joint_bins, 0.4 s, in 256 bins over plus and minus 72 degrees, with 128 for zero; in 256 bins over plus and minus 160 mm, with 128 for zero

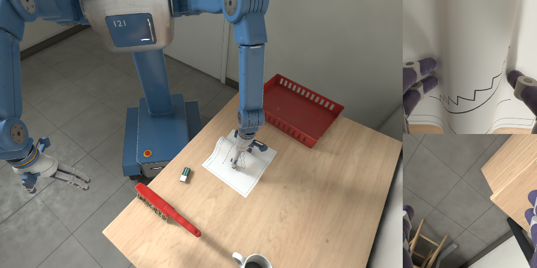R joints 123 0 64 0 -57 -90, 670 -225 198, 2 0 -100, 0 100 0, 126, tips 0 -75 146, 12 74 147, -12 74 147. L joints 116 22 89 -20 -26 134, 541 358 23, 0 0 -100, 71 -71 0, 80, tips 0 52 145, 12 -45 147, -12 -45 147. Torso joints 590. Camera 997 153 799, -60 6 -80, 13 99 -2

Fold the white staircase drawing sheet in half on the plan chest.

128 128 128 128 128 128 255 128 128 128 128 128 128 128 128 128 131 129 130 125 127 130 133 128 124 128 128 132 128 128 132 128 128
